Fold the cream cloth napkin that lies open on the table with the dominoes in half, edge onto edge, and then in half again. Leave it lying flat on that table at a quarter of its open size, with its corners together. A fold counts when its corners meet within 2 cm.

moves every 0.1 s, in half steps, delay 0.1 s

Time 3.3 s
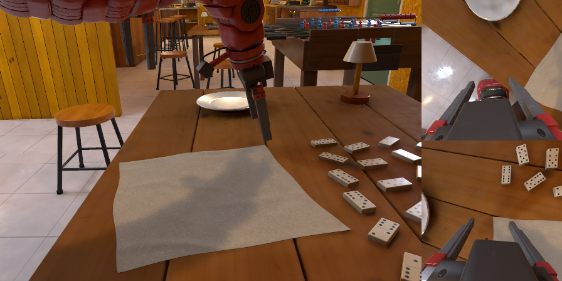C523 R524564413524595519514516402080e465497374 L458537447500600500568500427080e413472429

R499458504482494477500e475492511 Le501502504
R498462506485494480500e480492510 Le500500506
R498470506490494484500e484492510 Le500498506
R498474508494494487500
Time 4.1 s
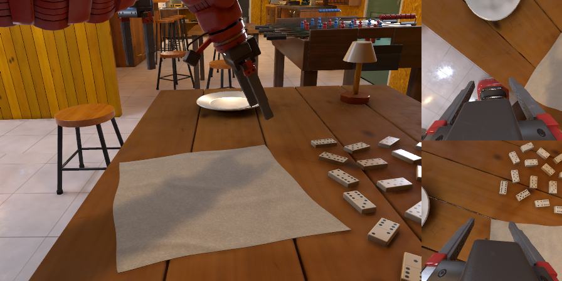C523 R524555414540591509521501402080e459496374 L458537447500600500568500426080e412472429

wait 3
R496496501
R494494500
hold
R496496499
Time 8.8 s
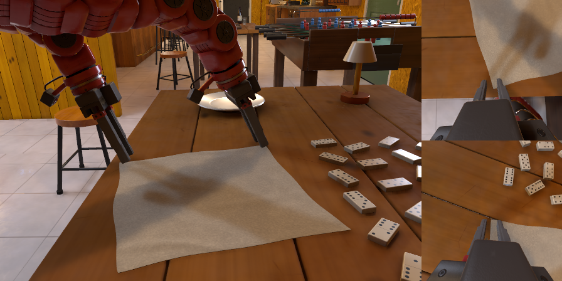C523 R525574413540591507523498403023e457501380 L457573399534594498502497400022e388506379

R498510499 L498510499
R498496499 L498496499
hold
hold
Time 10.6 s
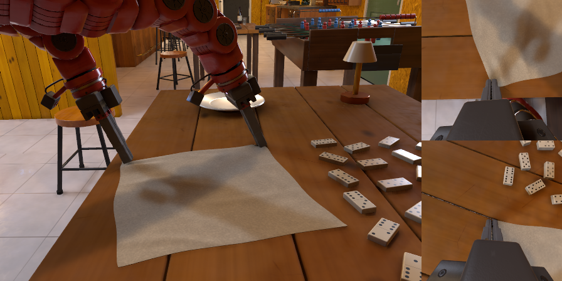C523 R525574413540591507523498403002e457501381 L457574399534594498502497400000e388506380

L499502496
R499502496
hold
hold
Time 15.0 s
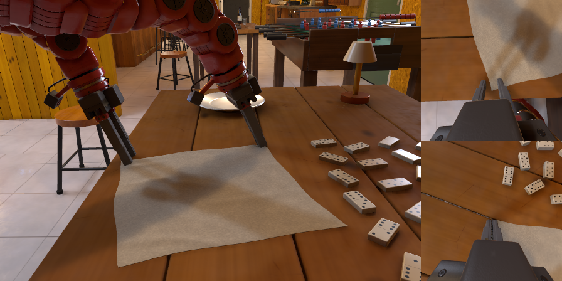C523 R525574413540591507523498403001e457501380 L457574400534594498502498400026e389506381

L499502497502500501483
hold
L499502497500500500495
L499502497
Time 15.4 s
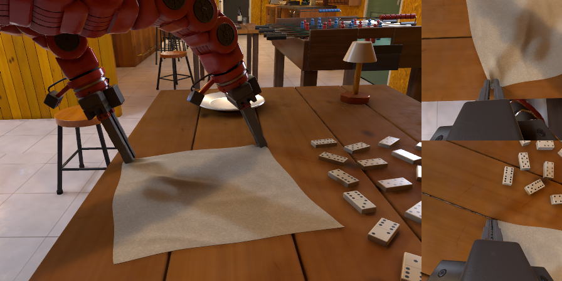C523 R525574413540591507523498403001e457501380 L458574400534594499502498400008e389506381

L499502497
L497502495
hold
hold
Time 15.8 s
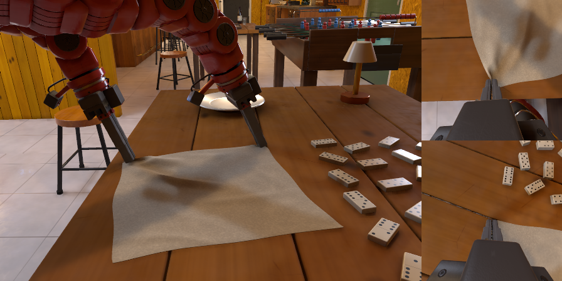C523 R525574413540591507523498403001e457501380 L458574400534594499502498400002e389506381

L499504497
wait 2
R499494502 L498500499498500499500
R498480508 L496484507494504494500
R495458515 L493462515485506489500
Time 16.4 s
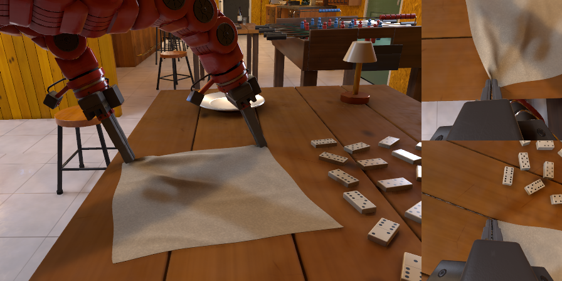C523 R525574413540591507523498403001e457501380 L458574399534594499502498400002e389506380

R489430526503500499500 L491430527475512479500
R486406537 L488406536465516472500
R484392543 L484392543459520466500
R486382548504500501500 L485384548458520461500
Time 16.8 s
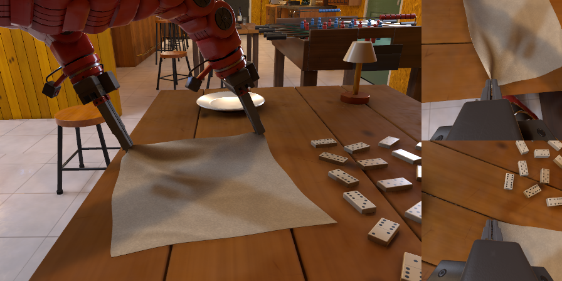C523 R524566416541591508523498403001e457499379 L457566402542590487496487401002e387504383

R487380540 L488378542457520459500
R492382525 L492378525459520459500
R502408480502500501500 L502402482466516468500e500490540
R512438437 L511434440e493496496
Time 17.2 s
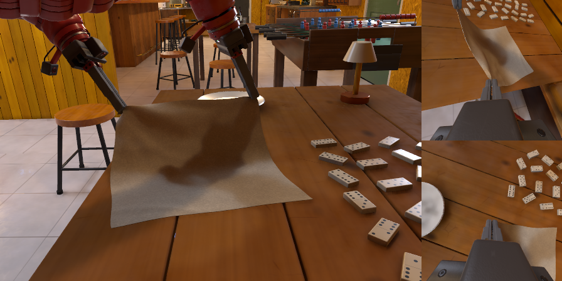C523 R522548423541591509523500403001e458491381 L455549409557573463482468407002e386501394

R517466415 L514464418489506490500e485506468
R516482419 L513482420e485510463
R511490447 L507492446e487512475
hold
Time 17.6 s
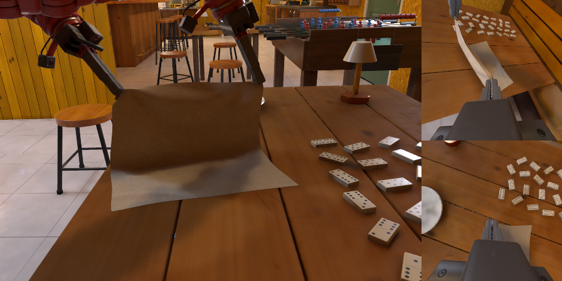C523 R524541412540591510523500403001e462489372 L457540399562565455475462411002e384501392

R501496492
hold
hold
hold
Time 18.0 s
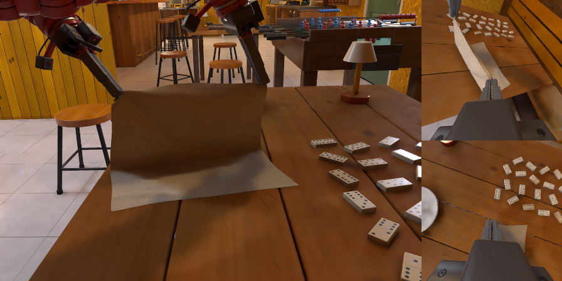C523 R525540409540591510523500403001e463489369 L458540396562564454474462411002e383502390

hold
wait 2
L497498497
hold
hold
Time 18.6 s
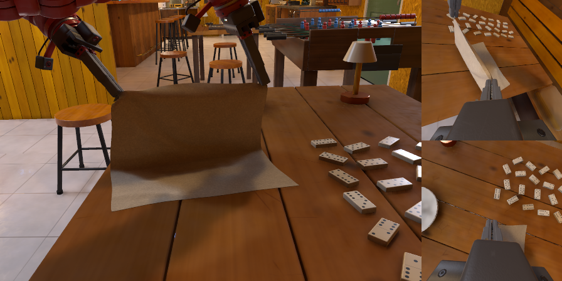C523 R525540409540591510523500403001e463489369 L458540396562564454474462411002e383502390

hold
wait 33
Le499508508
Le494520517
Le488532525
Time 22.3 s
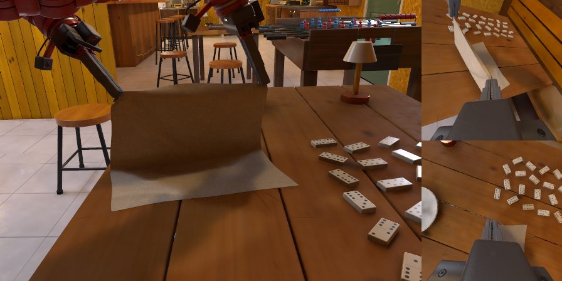C523 R525540409540591510523500403001e463489369 L457540395562564454474462411002e383503390

L497498501e486538531
Le484540537
Le483538539
Le482536543
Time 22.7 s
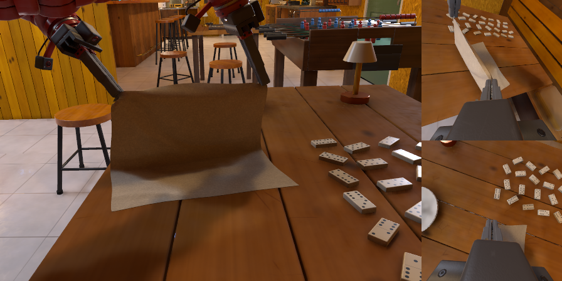C523 R525540409540591510523500403001e463489369 L458540396562564454474462411002e381508394

Le481532544
Le483530547
Le482526549
Le483524553
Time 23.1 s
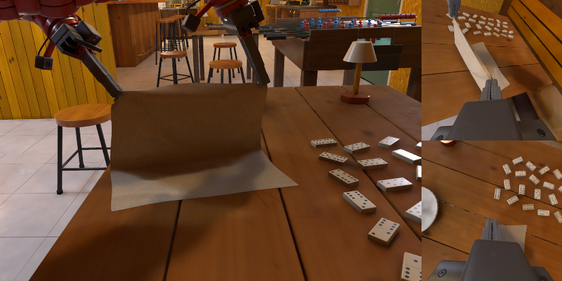C523 R525540409540591510523500403001e463489369 L457540396561564454474462411002e377513400

Le482520555
Le483518558
Le485514558
Le485510560
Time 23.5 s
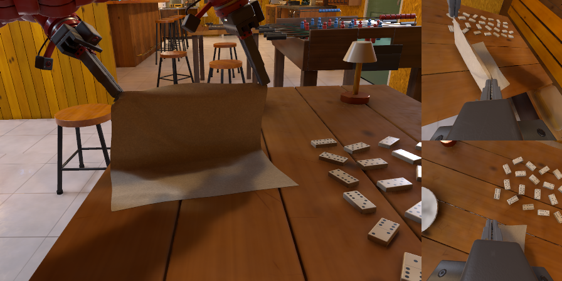C523 R525540409540591510523500403001e463489369 L458540396561564454474462411002e374516408

Le486504554
Re500488500
L498496499
Re496476499 Le499500508
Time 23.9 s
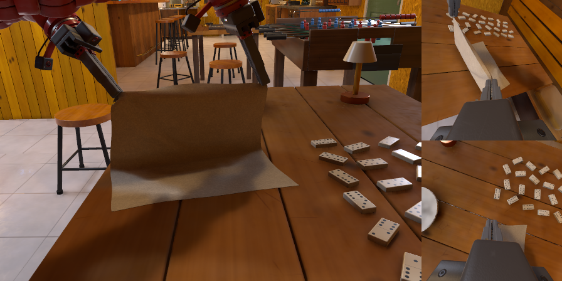C523 R525540409540591510523500403001e463489369 L457540395561564454474461411002e372518417

hold
Re494472506
R497502489 L499504489502498501500
R500512475 L502512475505496504500
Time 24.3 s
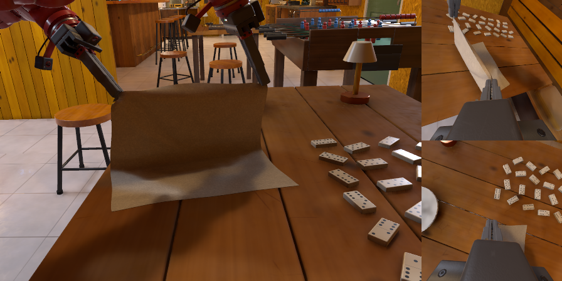C523 R525540409540591510523500403001e462485368 L457540396562564454474462411002e372518417

R503526451 L505530451511492510500
R507542427 L510544432518488516500
R511554413 L513556416524482523500e535502431
R511562407 L512564411528478524500
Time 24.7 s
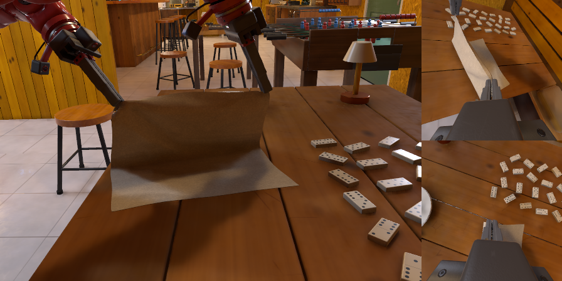C523 R525543405540591510523500403001e462486363 L458543391560567458477463410002e372517413

R511570407 L512568411532474525500
R510572411 L511570415532472523500
R509576415 L508576416534472524500
R508578416 L507580420535472522500
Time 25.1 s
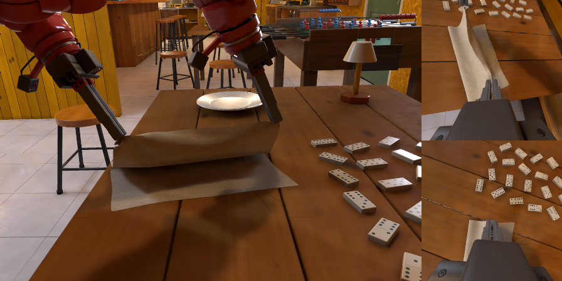C523 R528555389540591510523500403001e461492352 L461555376553582478495477403002e379517400

R506574424 L506572428534474519500
R505562439e491526476 L503560444529478516500e544486409
R503546457e494514487 L501542458520484511500e530488447
R502532467e496506494 L499530470e519494460
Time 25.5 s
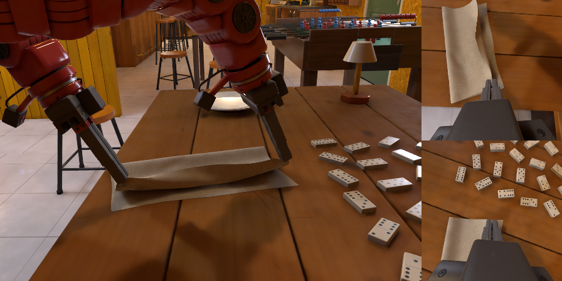C523 R530567377540591510523501403001e460498345 L463567364545589500510494401002e387515383

R501520477 L500520479
R500514481 L499518483
R502508486 L497512489
R501504492500500500512 L498508493500500500512
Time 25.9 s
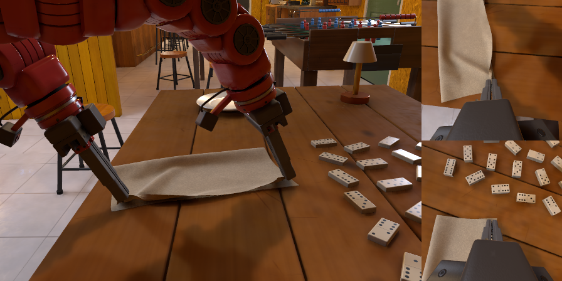C523 R530572373540591510523501403001e459499344 L464572360542590505514499401002e390515377

hold
hold
R498498499
L498498499
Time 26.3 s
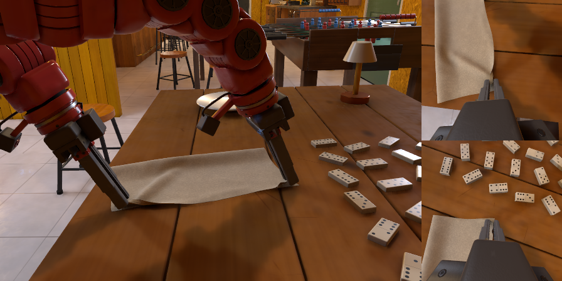C523 R531572372540591510523501403008e459499344 L464573359542590505514499401009e390515376

hold
hold
R497490497 L497492495494502498500
R497480495 L499484491487504496500
R498468493 L495474488480504496500
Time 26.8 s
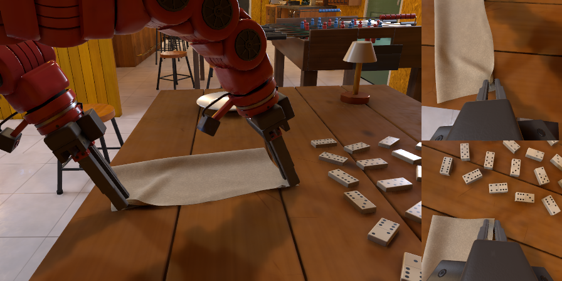C523 R531573372540591510523501403013e459499344 L464573359542590505514499401014e390515376

R498456493e504488482 L491466489480504496500e492500518
R497450495500498500500e505490478 L481464506486504498500e482502530
R491448495497492501513e502494473 L471468531494508500513
R461450496492468506500e496498461 L464474570507530504500
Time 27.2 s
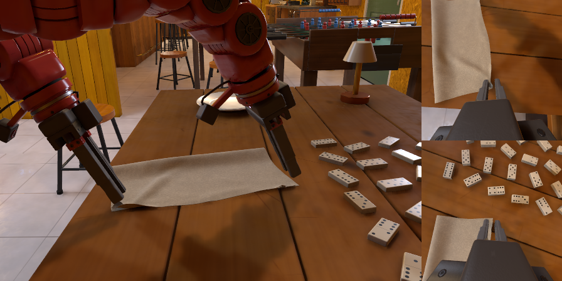C523 R531567370540591510523500403013e459497341 L463569358544590496512489401014e388515380

R427452493484440510500e486502447 L459484600516556509500
R389462491480414515500e474500433 L463490614523582512500
R367472488480400515500 L467494609525596514500
R354486488482394515500 L473496590523602512500
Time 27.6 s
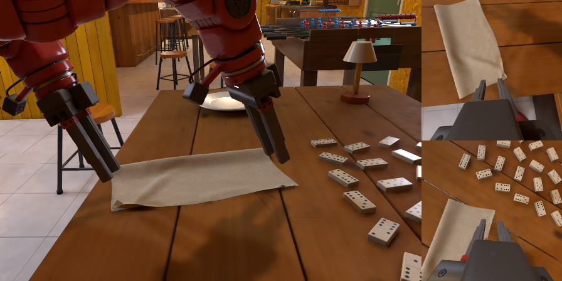C523 R522560370535593512546495411026e457497333 L457565370540591491489495401027e385516393

R346496488485396514500 L479498571520600511500
R342504488489400513500 L483498553516598509500
R341508490494402511500 L487496540512594508500
R341514490499406510500e434522451 L489496532508592507500
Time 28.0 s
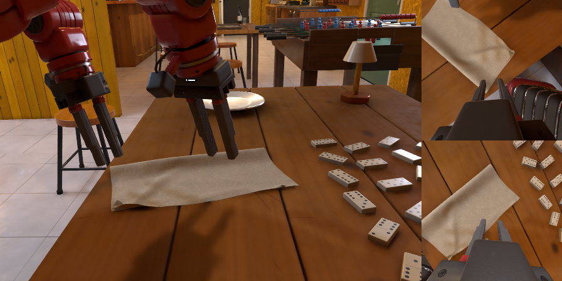C523 R500558368520596518585492449026e450496322 L454566382527595484440503420027e390512409

R341518490501408509500 L489500526507588504500
R347524492504414508500 L493502516504580501500
R353532492504424506500 L496510507502568501500
R376540493504442506500e428524476 L497516495500546500500
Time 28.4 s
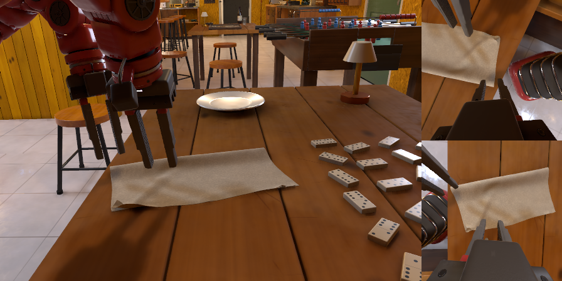C523 R476561366506597523600494495026e438499313 L453566387514596478410504458027e396508415

R406540497505462504500e440524485 L500518487
R442530498e460520493 L499514489
R471516499502490501500
hold
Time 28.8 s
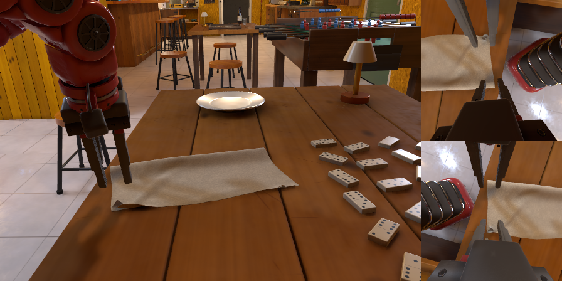C523 R459568365498597526598496521026e428502310 L453569386509596475403503476027e399507415

hold
hold
hold
R498500499 L498500499
R497506501500498500500 L497504497500498500500
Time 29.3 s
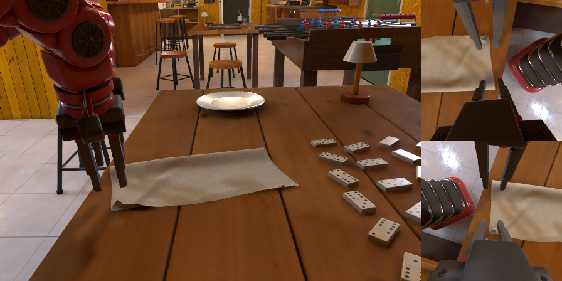C523 R458569365498597526597496523026e427503310 L453569385509596475403503477027e399507415

R497510501500496500500 L497508497
R497512501 L497510497500496500500
R497512501500496500500 L497512497500496500500
R497512501500496500500 L496512494500494500500
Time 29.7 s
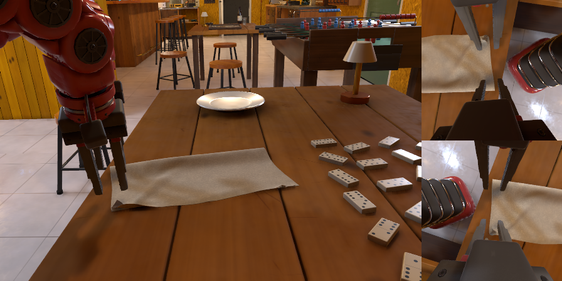C523 R458570365497597526597496524026e427503310 L453571385509596475403503475027e398508414

R497512503500496500500 L496514494
R499510504 L497512497
R499510502 L496512499
R499510502 L496512501
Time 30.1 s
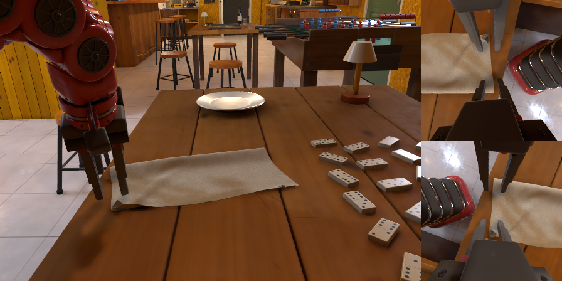C523 R458573365496597526597497526026e427504310 L453573384510596475404503473027e398509413

R498510499 L496512501
R498510499e496514505 L497512501
R498510499e494516506 L497510501
R498496499e502498501 L498498499
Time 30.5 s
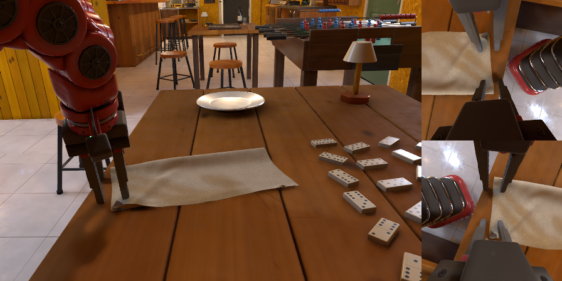C523 R458574365496597526596497526027e427505311 L453574384510596475404503473027e398510413

hold
R500496500
hold
hold
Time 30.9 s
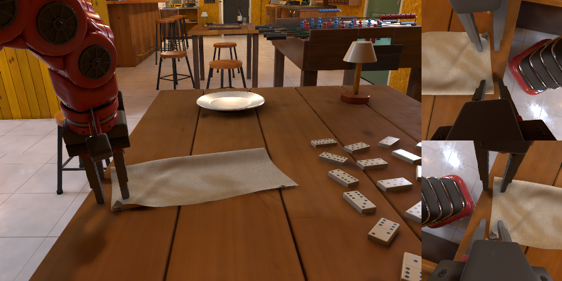C523 R458574365496597526596497526026e427505311 L453574384510596475404503473027e398509413

hold
L497498501
R497500501 L497500501
R497502501 L498502499
R497504501 L498504499
R499504502500500500491 L498504499500500500491
R501504503 L502504501
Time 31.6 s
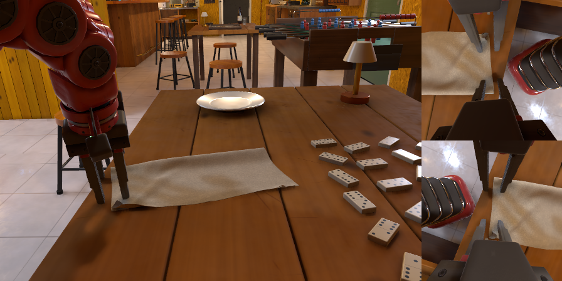C523 R458574365497597526596496526026e427505311 L453574384510596475404503473027e398509413

R505504504500500500483 L504504501500500500483
R508504502 L508504502
R508504501500500500495 L508504502500500500495
R510504501500500500495 L510504503500500500495
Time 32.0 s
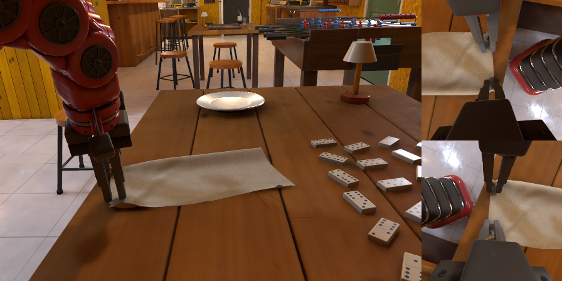C523 R459574366497596526596496526010e428505311 L453574384510596475404504473010e398509413

R510504501 L510504503
hold
hold
hold
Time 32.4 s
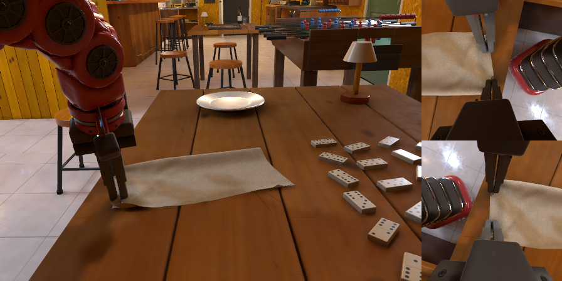C523 R460574366496596527596496526004e429505312 L454574385510596475404503473002e400509412

R501504498498500499490
hold
hold
hold
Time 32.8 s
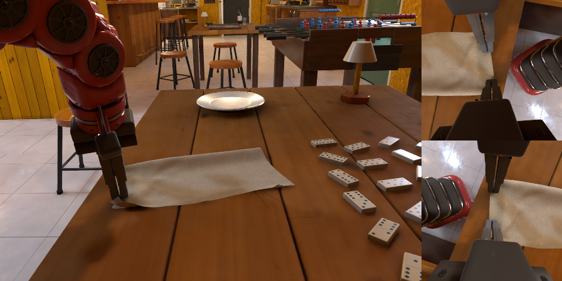C523 R461574366496596526596496526002e429505312 L455574385510596475404503473002e400509412

R500506500500500500500
hold
hold
hold
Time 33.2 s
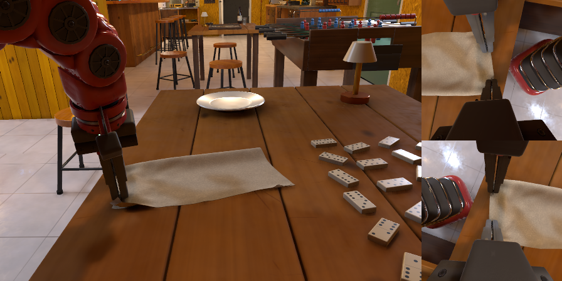C523 R461574366496596526596497526002e430505312 L455574385510596475404503473002e400509412

R494484498499500502500 L497482501
R489460496499500504500 L492458499
R480426496498498508500 L486422498501500503500
R473398493496498511500e528448486 L478394495e507454525
R469380492496498511500e542428480 L472380495501500504500e515436538
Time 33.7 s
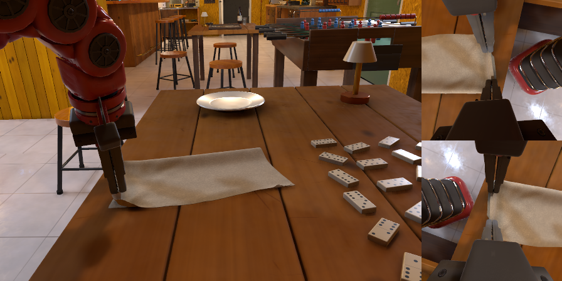C523 R460570366495596526596498526001e430504312 L454570385510596476404503473002e399507413

R473378491496498513500e553420479 L476376496e521420547
R494386498496498513500e566428490 L497384501e531412540
R524400504e580438507 L527396509501500498500e539408528
R563428514498498506500e585456523 L564426517502500494500e544416506
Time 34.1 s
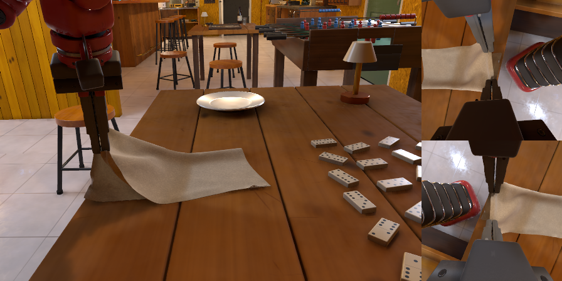C523 R456551365489596524596504527001e436493309 L451552384509597476404503473002e401497420

R589456523498500499500e582470537 L591454523504498489500e547436486
R593476526499500496500e558484534 L593474524504498487500e543458472
R579488523e553490538 L581484522504498487500
R550492514 L551490517
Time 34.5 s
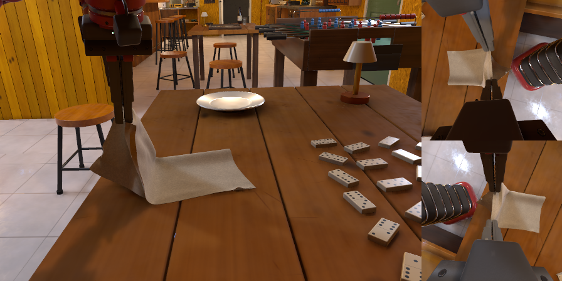C523 R468543368488596524596506527001e449487313 L463543387513596477404506472002e408486419

R527494507
R510496503 L508496502
hold
hold
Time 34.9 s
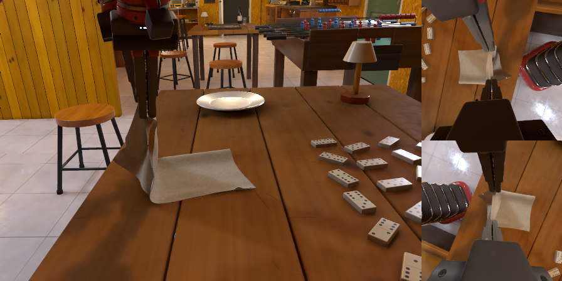C523 R474542370489596524596505527001e453486316 L469542389516596478404510472002e411484417

R498498499501500498500
hold
hold
hold
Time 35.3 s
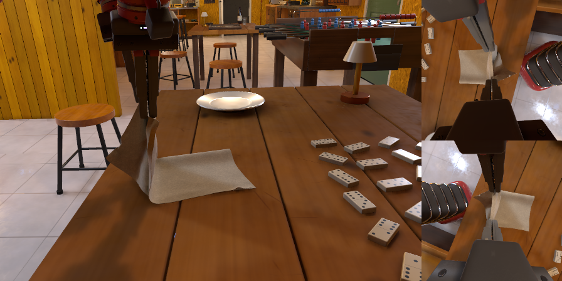C523 R475542370489597524596504527001e452486316 L470542389517596479405510472002e411484417

hold
hold
hold
hold
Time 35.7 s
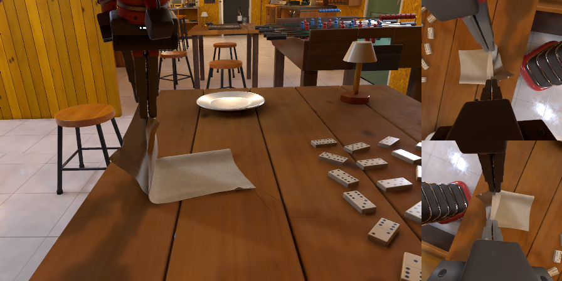C523 R475542370489597524596504527001e452486316 L470542389517596479405510472002e411484417

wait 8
R512506502 L512506502501500496500
R530516505 L530514505502498492500
R554532509 L554528509504498482500
R574544511501500498500 L572540511506496475500
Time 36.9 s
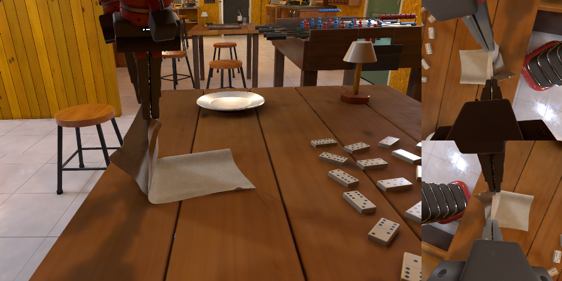C523 R476543370489596524596504527001e453487317 L471543390518596479405512472002e411485416

R584556513499500496500 L582552514509494467500
R587564511500500494500 L585558515510494461500
R583570510 L584564515511494459500
R580574511 L582568514512492458500
